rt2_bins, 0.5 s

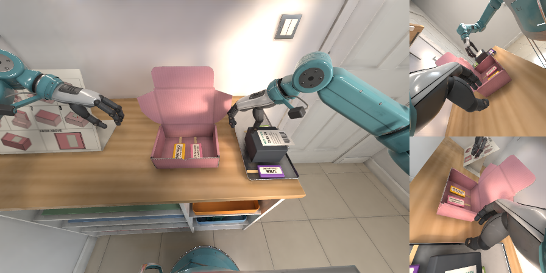R 494 -146 134, 0 0 -100, 51 86 0, 48, tips 15 15 124, 21 78 125, 4 79 125. L 502 282 161, 2 -26 -97, -7 96 -26, 36, tips 15 -21 124, 21 -72 125, 4 -73 125. Base. Camera 166 -3 452, 67 -3 -74, -4 -100 0

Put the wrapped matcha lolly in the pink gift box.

0 170 73 128 128 127 22 126 128 128 128 128 128 128 128 128 128 128 128 128 128 128 128 158 128 128 128 128 128 128 128 128 128 128 128 128
